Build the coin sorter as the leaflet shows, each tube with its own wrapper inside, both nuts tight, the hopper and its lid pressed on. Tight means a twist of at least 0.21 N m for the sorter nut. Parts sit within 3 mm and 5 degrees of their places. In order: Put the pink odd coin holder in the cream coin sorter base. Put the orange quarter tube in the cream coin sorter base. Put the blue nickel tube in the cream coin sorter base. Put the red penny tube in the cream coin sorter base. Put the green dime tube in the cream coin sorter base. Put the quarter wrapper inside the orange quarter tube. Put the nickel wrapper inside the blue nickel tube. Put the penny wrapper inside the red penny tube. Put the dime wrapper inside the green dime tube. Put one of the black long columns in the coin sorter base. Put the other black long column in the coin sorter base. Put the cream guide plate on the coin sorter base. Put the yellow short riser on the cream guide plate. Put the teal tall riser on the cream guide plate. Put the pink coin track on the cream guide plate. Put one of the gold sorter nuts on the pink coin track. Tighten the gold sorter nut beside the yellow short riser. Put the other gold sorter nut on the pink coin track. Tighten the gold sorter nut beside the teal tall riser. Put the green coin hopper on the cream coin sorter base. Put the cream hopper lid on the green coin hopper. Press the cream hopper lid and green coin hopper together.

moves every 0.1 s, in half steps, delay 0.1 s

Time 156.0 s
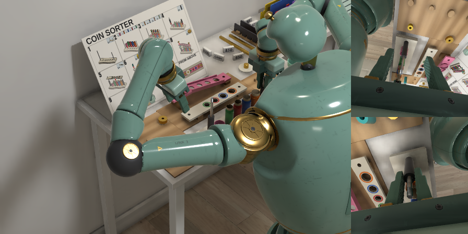C540 R567785631501600498565498424019e620733681 L500755573526594523435500576055e470730496

R502498500
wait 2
R500500498
hold
R500498500500500500516
R502498500
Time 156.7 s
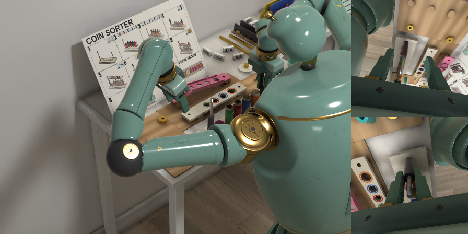C540 R567785631501600498565498424019e620733681 L500755573526594523435500576055e470730496

hold
hold
hold
R500494500
R500484500
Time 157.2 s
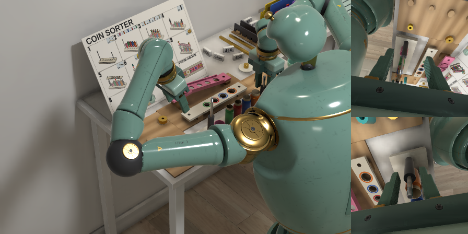C540 R567785631501600498565498424035e620733681 L500755573526594523435500576055e470730496

R500470500
R500454500502500502500
R500448498
R500446498
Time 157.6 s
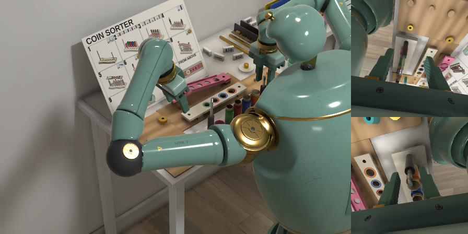C540 R567777631500600499565499424035e620729681 L500755573526594523435500576055e470730496

R500456500
R502470500
R502484500
hold
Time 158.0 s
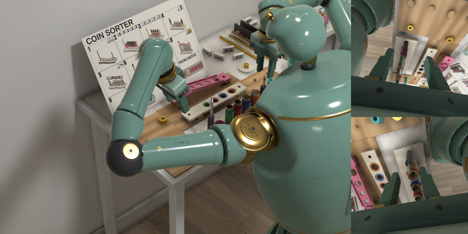C540 R567769631500600499565499424035e620723680 L500755573526594523435500576055e470730496

hold
R490500501502500500524
R478502504
R460502506
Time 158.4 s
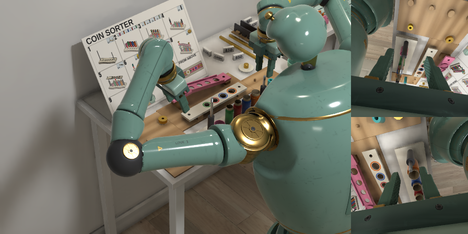C540 R566768631500600499565499424050e620723680 L500755573526594523435500576055e470730496

R445504510
R435504511
R433504512
R433506514
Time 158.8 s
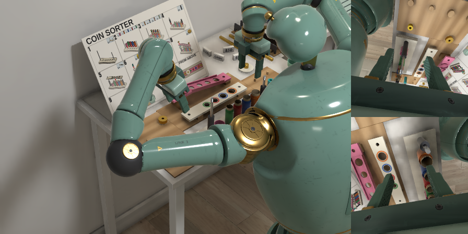C540 R553769634501600499565499424059e612722678 L500755573526594522435500576055e470730496

R435510513
R439520511
R445532508
R451544508
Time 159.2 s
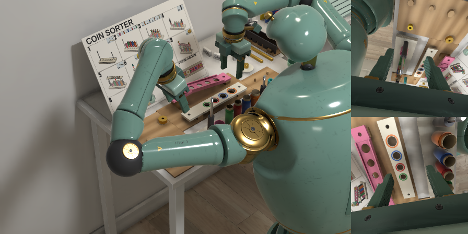C540 R539773637501600499565499424059e602723674 L500755573526594523435500576055e470730496

R458552507
R466558506
R474560503
R484564502
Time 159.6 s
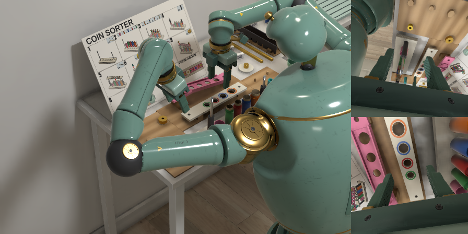C540 R531785638501600499565499424059e595729672 L500755573526594523435500576055e470730496

R492566501
R498564500
R502560498
R502546498
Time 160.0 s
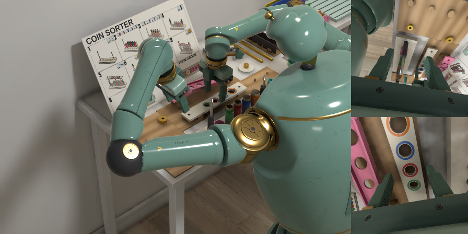C540 R529799638501600499565499424059e593738672 L500755573526594523435500576055e470730496

R500528498
R500510500
R502502500
hold
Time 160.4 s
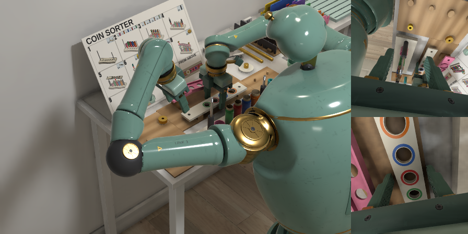C540 R529805638500600500565499424059e593743672 L500755573526594523435500576055e470730496

hold
R500500498500500500494
hold
R502498500
R502498500500500502494
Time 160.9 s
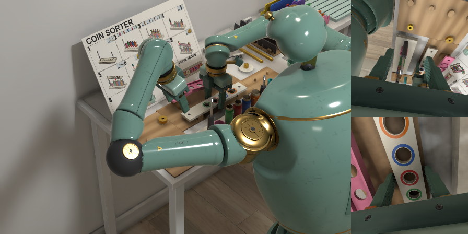C540 R529805638500600500565499424053e593743672 L500755573526594523435500576055e470730496

hold
R500498500500500500494
R500498500
R500498500500500500494
